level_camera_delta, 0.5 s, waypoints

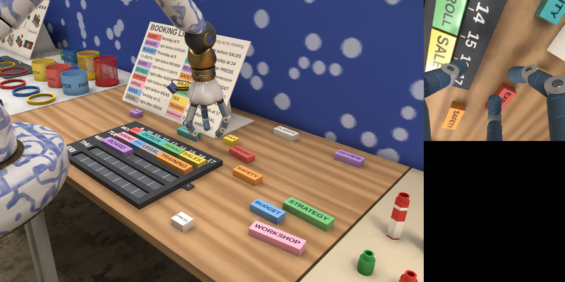R -5 440 959, 8 99 7, 75 -11 65, 48, tips 0 -44 147, 23 14 146, -23 13 147. Base. Camera 514, 0 44 90, 100 -1 0

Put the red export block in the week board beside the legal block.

R594508495501504499499t500500500i499500500m500500500
